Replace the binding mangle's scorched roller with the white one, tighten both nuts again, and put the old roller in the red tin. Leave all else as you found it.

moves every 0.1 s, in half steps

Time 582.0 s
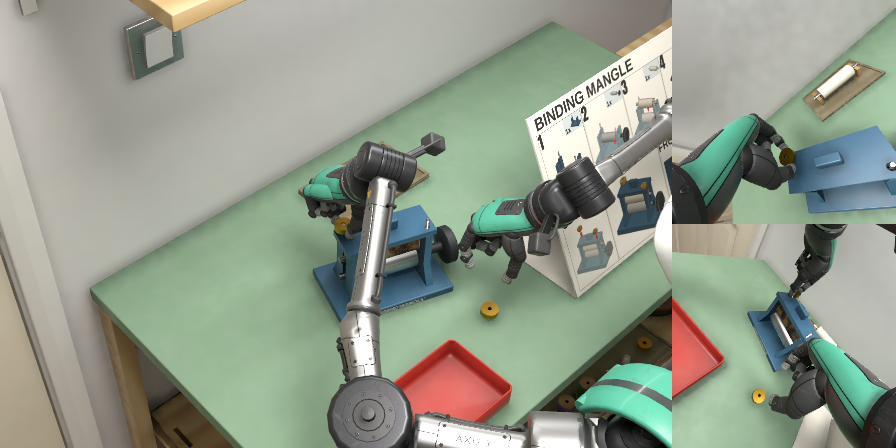C545 R557762493500600500413500550026t515518625i516575626m506544574r490540566l479539559e645718537 L504753507500600501563500423011t515471624i515435625m507455563r490457556l478458551e513734406

L500498500498468501500
L500500500500470500500
L500500500500470500500
L500498500500468500500
L500498500500468500500
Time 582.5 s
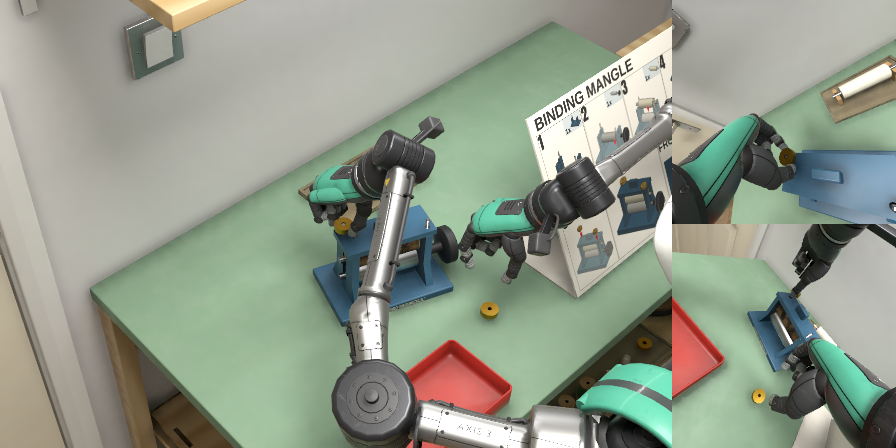C545 R557762493500600500413500550026t515518625i516575626m506544574r490540566l479539559e644718537 L504753507500600501583500444011t514471624i515435625m507455563r490457556l478458551e514733411

L500500500500468500500
L500500500498468501500
L500498500498468501500
L500498500500468500500t503489497
L500500500500468500500
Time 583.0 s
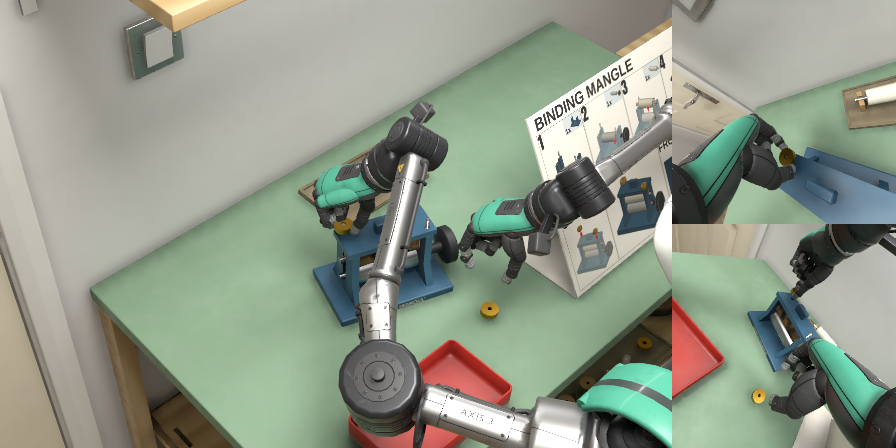C545 R557762493500600500413500550026t515518625i516575626m506544574r490540566l479539559e644718537 L504753507500600501595500470012t514472624i515436625m507455563r490457556l478458551e516732418

L500500500500476500500
hold
hold
L500498500500496500500
L500498500500482500500
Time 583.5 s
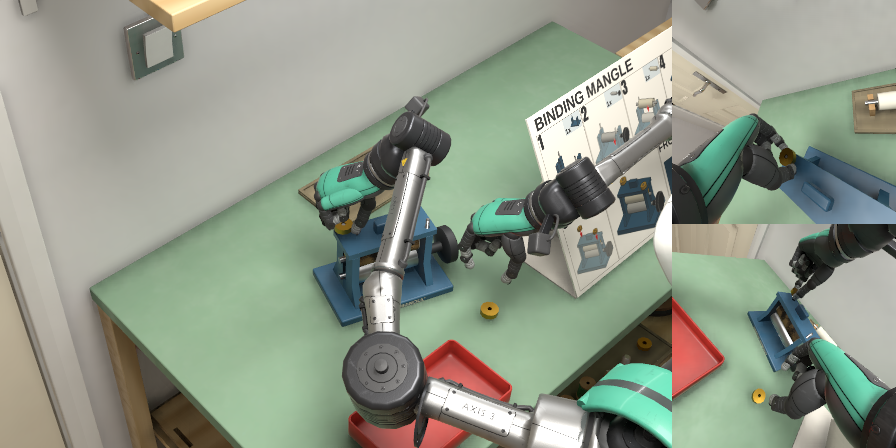C545 R557762493500600500413500550026t515518625i516575626m506544574r490540566l479539559e644718537 L504753507500600501598500480012t515472624i515436625m507455563r490457556l478458551e517732420

L501498502500466500500
L503500501500458500500
L503500501500456500500
L500500500498456501500
L500500500498456501500
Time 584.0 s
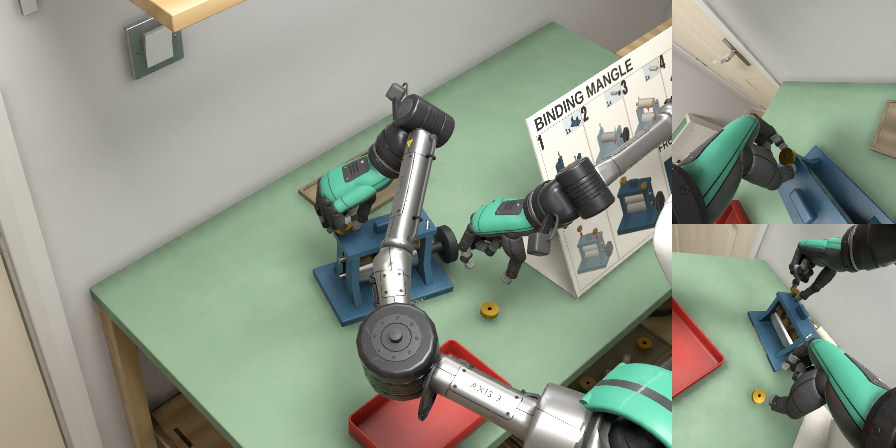C545 R557762493500600500413500550026t515518625i516575626m506544574r490540566l479539559e644718537 L504753507500600500598500518011t515471624i515435625m507455563r490457556l478458551e521729428

L500498500500456500500
L500498500500456500500
L500498500500456500500
L500498500500456500500
L500498500500462500500
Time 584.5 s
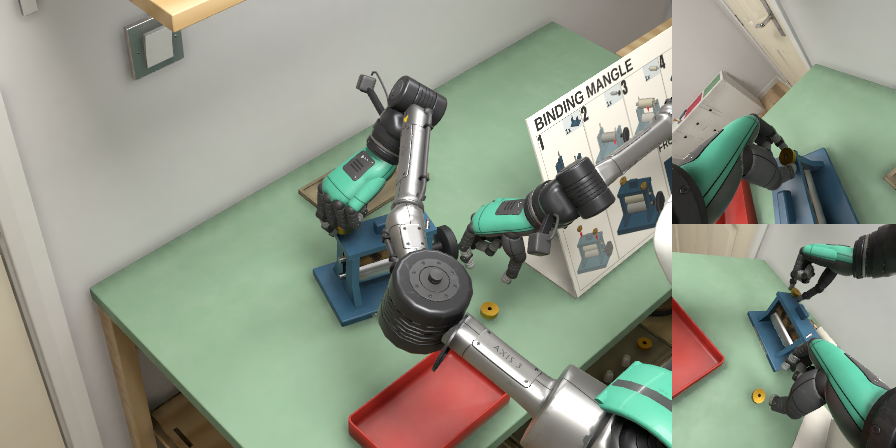C545 R557762493500600500413500550026t515518625i516575626m506544574r490540566l479539559e644718537 L504753507499600500583500555011t515471624i515435625m507455563r490457556l478458551e528714435

L500498500500478500500
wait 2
L500500500500500500500
L500498500
hold
L500496500e503488498
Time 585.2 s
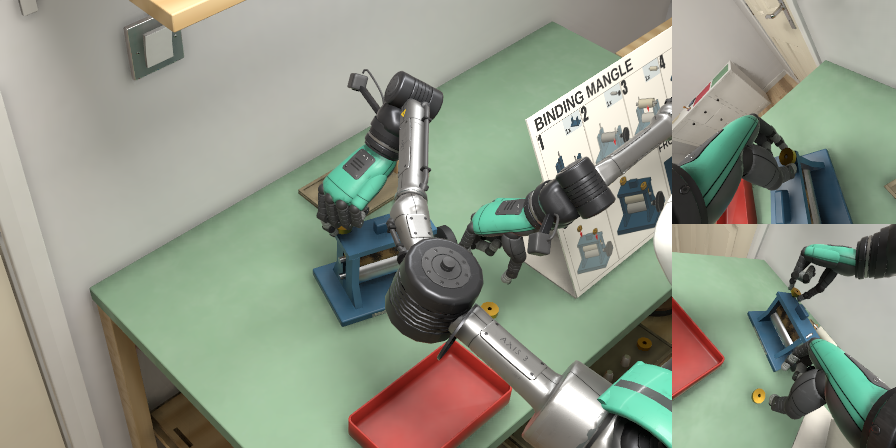C545 R557762493500600500413500550026t515518625i516575626m506544574r490540566l479539559e644718537 L504753507499600500579500561011t515471624i515435625m507455563r490457556l478458551e530712437

hold
L500496500
L500498500e503492501
hold
L500496500
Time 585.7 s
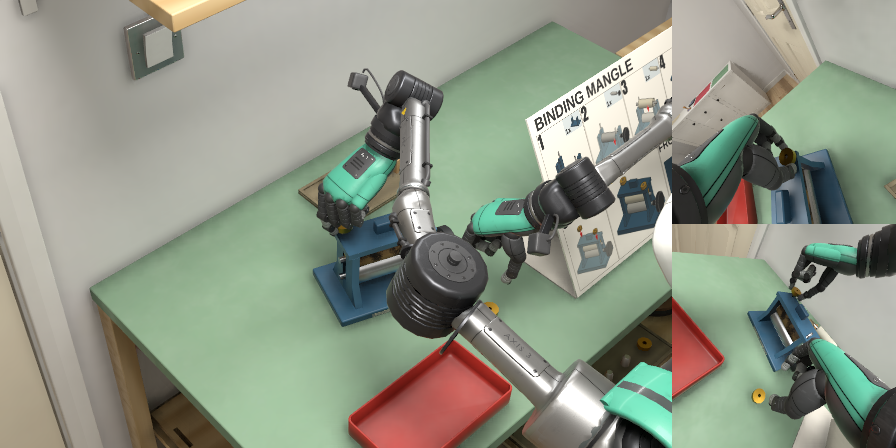C545 R557762493500600500413500550026t515518625i516575626m506544574r490540566l479539559e644718537 L504753507499600500580500561011t516471624i515435625m507455563r490457556l478458551e531709437

Le504490500
L500496500
L500494500
hold
Le502494499
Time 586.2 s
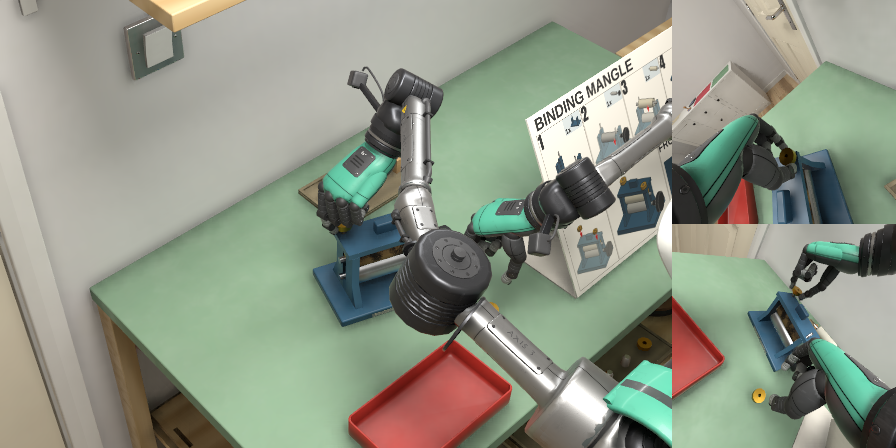C545 R557762493500600500413500550026t515518625i516575626m506544574r490540566l479539559e645717536 L504752507499600500580500561011t516471624i515435625m507455563r490457556l478458551e532708437

L500498500
hold
hold
hold
hold
hold
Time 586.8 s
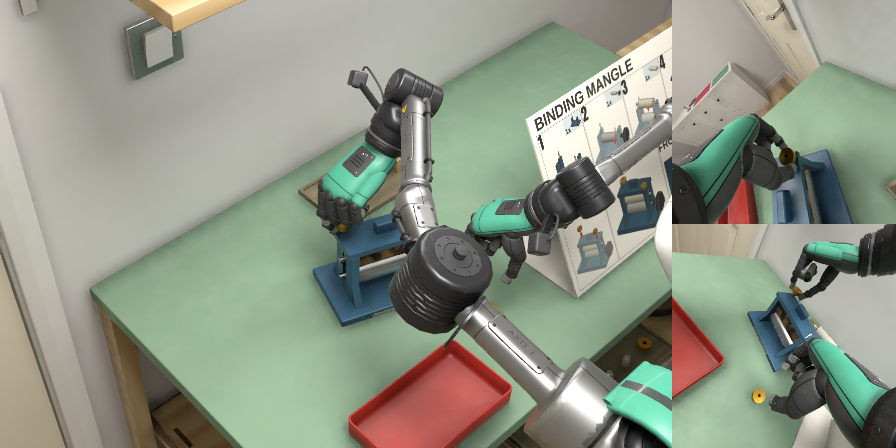C545 R557762493500600500413500550026t515518625i516575626m506544574r490540566l479539559e645718537 L504752507499600500580500561011t515471624i515435625m507455563r490457556l478458551e532707437

L500494500500504500500
L500488500500510500500
L500484500500512500500t502490498i501509498
L502484499499514498500e498480489
L502486499499516498500i501508498
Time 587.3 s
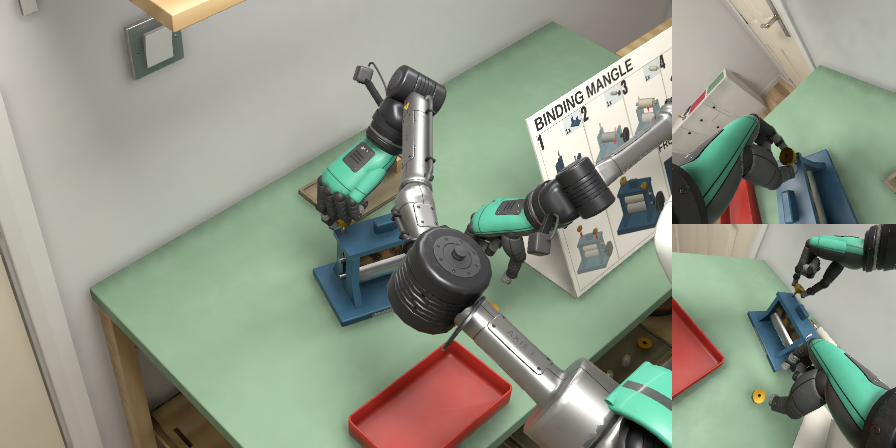C545 R557762493500600500413500550026t515518625i516575626m506544574r490540566l479539559e645718537 L504750507500600500584500554011t516471624i515435625m507455563r490457556l478458551e531705435

L502486499500516500500t500491498i501509498e498480485
L501490497500516500500
L498488497500518500500
L496488498500520500500
L496486498500522500500
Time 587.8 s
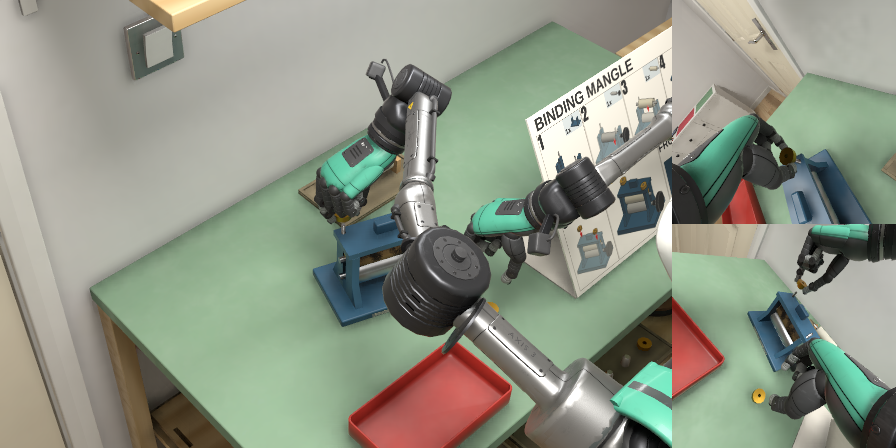C545 R557762493500600500413500550026t515518625i516575626m506544574r490540566l479539559e645718536 L504747506500600500592500539011t516471624i515434625m507455563r490457556l478458551e529702431

L497488495500522500500
L494490494502522499500
L493492493500522500500e489490471
L494494494500524500500
L494496494500526500500
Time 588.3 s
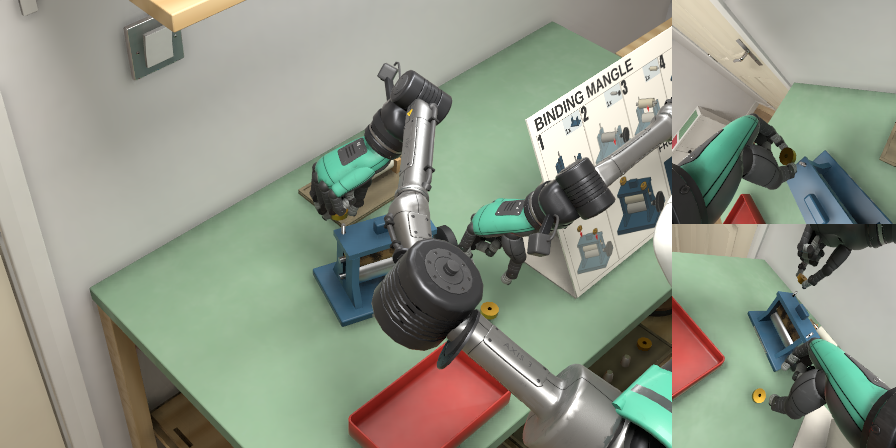C545 R557762493500600500413500550026t515518625i516575626m506544574r490540566l479539559e644719537 L503745505500600499598500519011t516471624i515434625m507455563r490457556l478458551e526700424

L493494493502526499500
L494498490500526500500
L491500489500528500500
L490500487500528500500
L489502486500528500500
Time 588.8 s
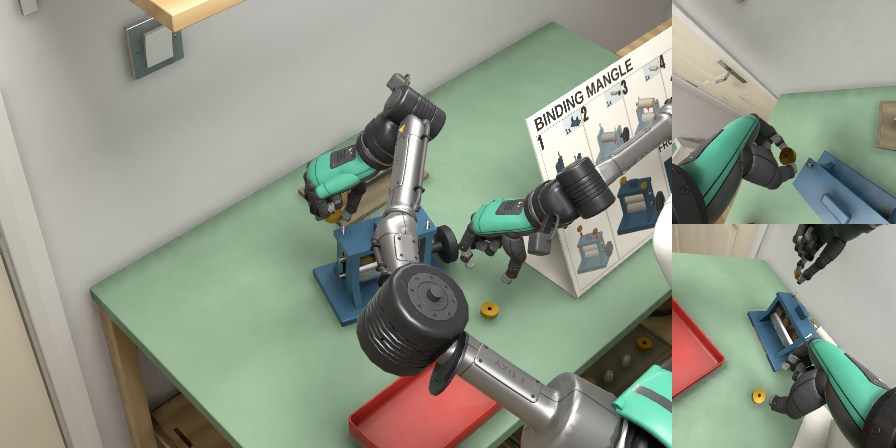C545 R557762493500600500413500550026t515518625i516575626m506544574r490540566l479539559e644718537 L500744503500600500600500494011t516471624i515434625m507455563r490457556l478458551e522700415

L489502486500530500500
L488502484500530500500
L487502482502530499500
L487502482502530499500
L487502480500530500500
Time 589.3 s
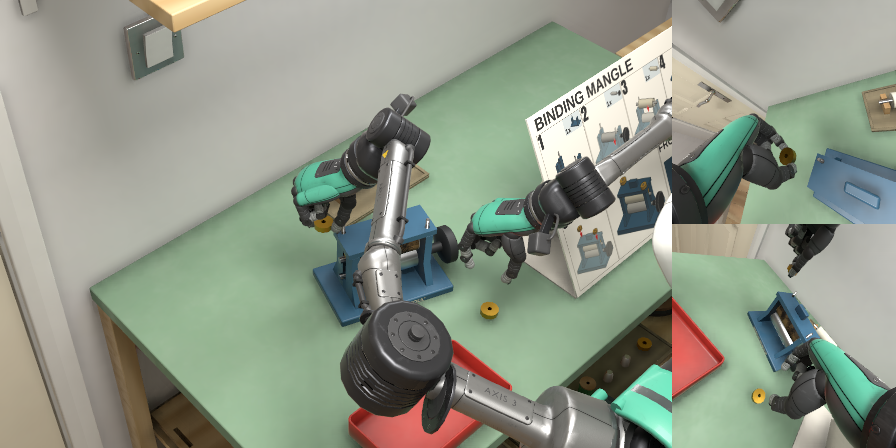C545 R557762493500600500413500550026t515518625i516575626m506544574r490540566l479539559e644718537 L497745499500600500595500467011t516471624i515434625m507455563r490457556l478458551e517703404

L487504480500530500500
L487504480500530500500
L489504479500528500500
L489506479500528500500
L486508478502530499500
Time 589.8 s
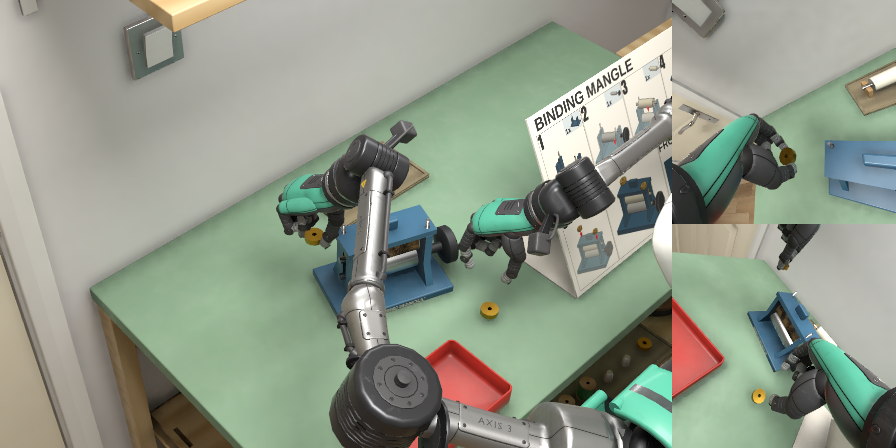C545 R557762493500600500413500550026t515518625i516575626m506544574r490540566l479539559e644718537 L494747493500600500582500443011t516471624i515434625m507455563r490457556l478458551e515707394

L488508477502530499500
L489506479500528500500e498510463
L489512479500530500500
L488520477500532500500
L488532472500532500500
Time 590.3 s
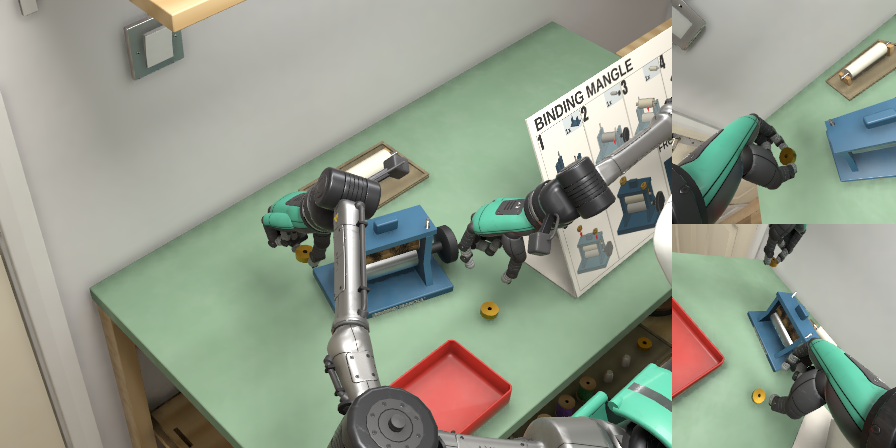C545 R557762493500600500413500550026t515518625i516575626m506544574r490540566l479539559e645718537 L490750488500600500563500423011t516471624i515434625m507455563r490457556l478458551e514712384

L489538471500532500500
L492542472500530500500t500492498i502510497
L493544474500528500500
L493546478499524498500
L494544483501518497500
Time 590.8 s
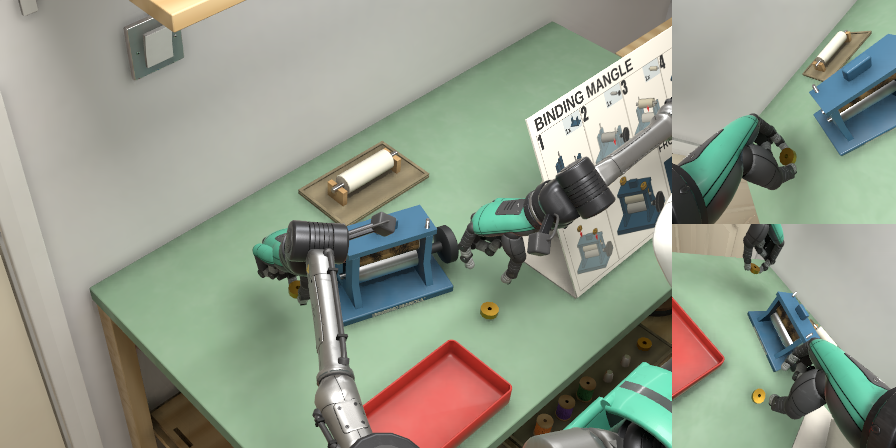C545 R557762493500600500413500550026t515518625i516575626m506544574r490540566l479539559e645718537 L488761481500600500541500409012t515471625i516435625m507455563r490457556l478458551e514719375

L495542489502512499500
L499540491500508500500e501508490
L500538493
L501534494
L503530498
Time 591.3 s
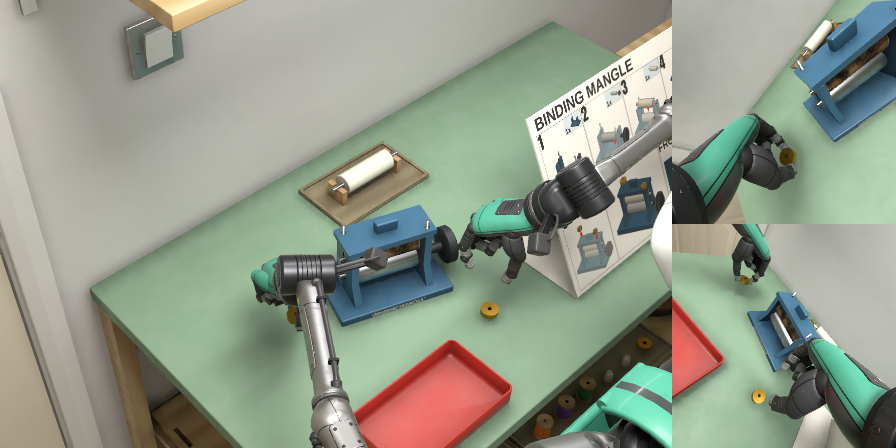C545 R557762493500600500413500550026t515518625i516575626m506544574r490540566l479539559e644719537 L487772478500600500535500406012t515472625i516435625m507455563r490457556l478458551e514722373

L503528498
L502528499
L501526497
L501524497
L501520497
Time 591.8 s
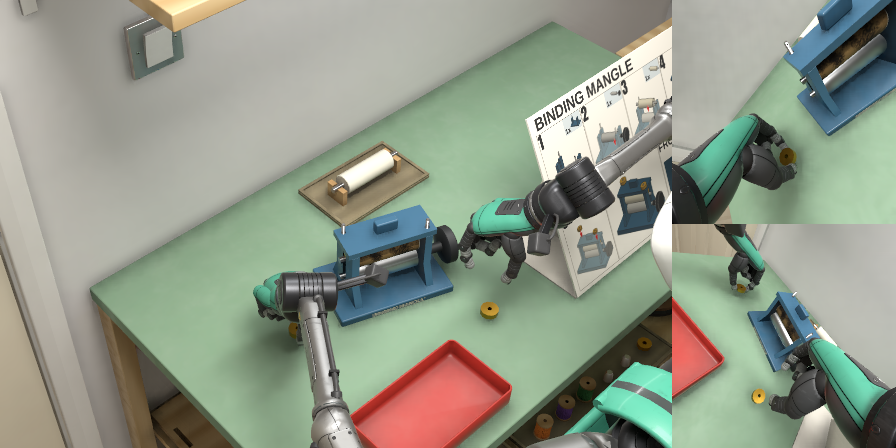C545 R557762493500600500413500550026t515518625i516575626m506544574r490540566l479539559e644719537 L488779478500600500535500406012t515472625i516435625m507455563r490457556l478458551e514724373

L500512500
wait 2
Lt501491498i501508498
hold
L500500500
L500502500
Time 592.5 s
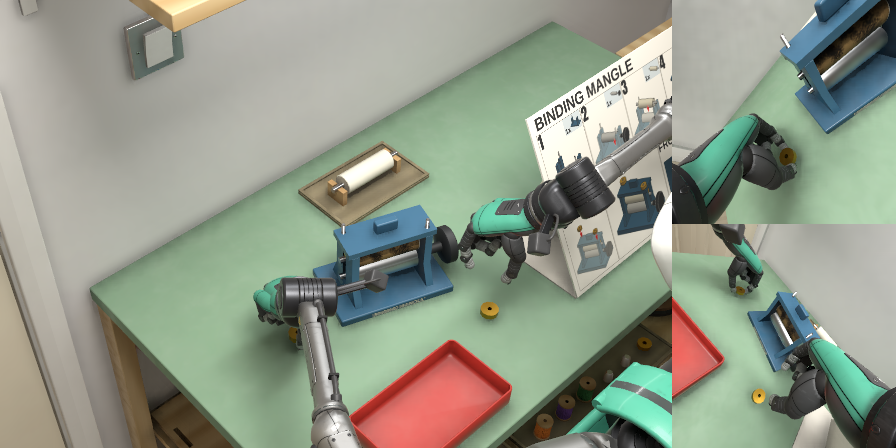C545 R557762493500600500413500550026t515518625i516575626m506544574r490540566l479539559e644719537 L488781478500600500535500406012t515471625i516435625m507455563r490457556l478458551e514725373

hold
L502502499
L500502500
L500504500
hold
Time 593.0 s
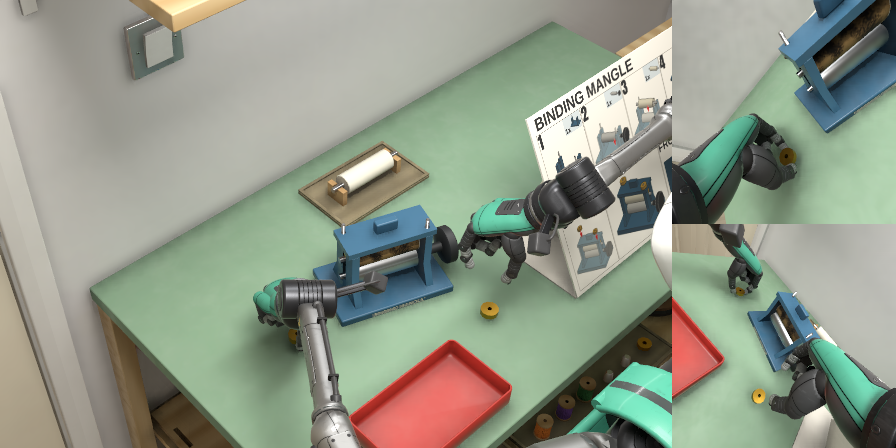C545 R557762493500600500413500550026t515518625i516575626m506544574r490540566l479539559e644719537 L488782478500600500535500406012t515471625i516435625m507455563r490457556l478458551e514725373

L500502500
L500502500
L502504499
hold
L500502500
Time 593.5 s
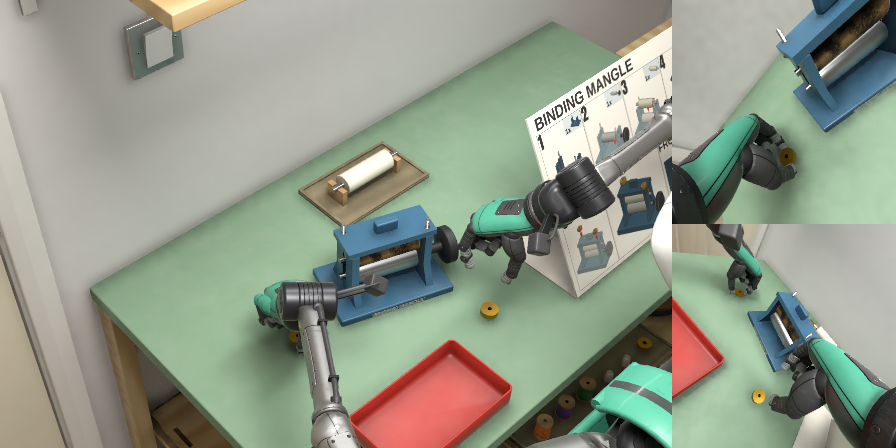C545 R557762493500600500413500550026t515518625i516575626m506544574r490540566l479539559e644719537 L488783478500600500535500406012t515471625i516435625m507455563r490457556l478458551e514725373

L498502501
L498502501
L500502500
L502504499
L500498500
hold
L500500500
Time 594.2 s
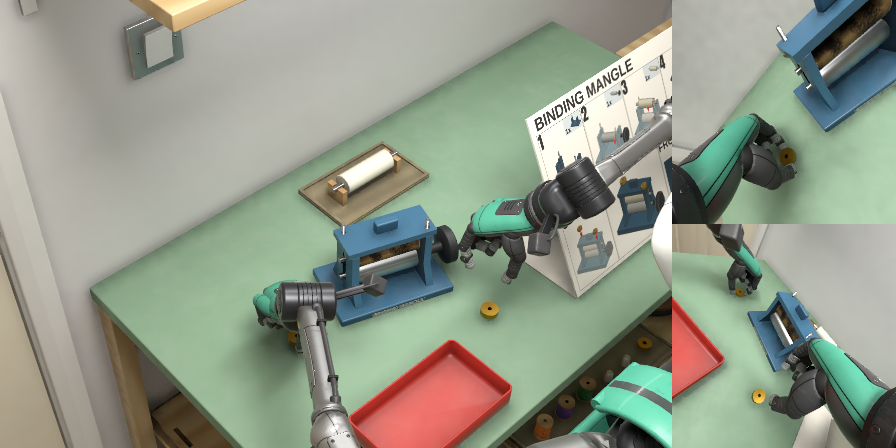C545 R557762493500600500413500550026t515518625i516575626m506544574r490540566l479539559e644719537 L487784478500600500535500406012t515471625i515435625m507455563r490457556l478458551e513726373

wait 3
Lt501492498i501507498
Lt500497499i500503499
Lt500501500i500499500
Li500499500
Lt500502500i500498500
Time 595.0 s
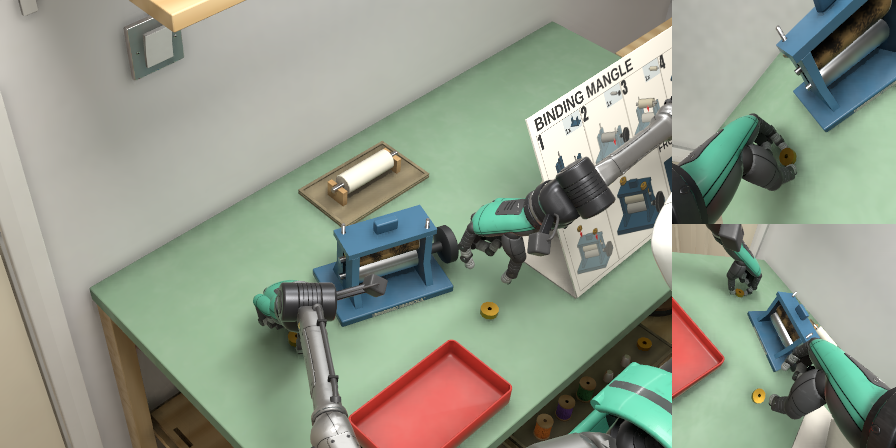C545 R557762493500600500413500550026t515518625i516575626m506544574r490540566l479539559e644719537 L487784478500600500535500406014t515473625i515434625m507455563r490457556l478458551e513726373

Lt500502500i500498500
Lt500506500i500495500m500500501r500501501l500500501
Lt500511500i500490500m500501505r500502504l500502504
Lt500511500i500489500m500502507r500501503l500501503
Lt500506500i500491500m500501507r500502506l501501504
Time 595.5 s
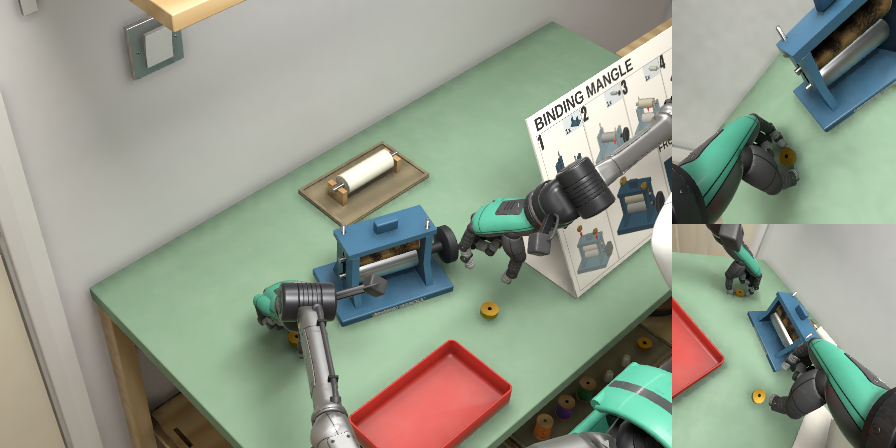C545 R557762493500600500413500550026t515518625i516575626m506544574r490540566l479539559e644719537 L487784478500600500535500406027t515483625i515424625m507456568r490458559l478459554e513726373

Lt500500499m500500506r500501504
Lt500498500r500500504l501502504
Lt500498500r500500502
Li500500501r500500502l500501503
Li500501500r500500502
Li500502500r500500502
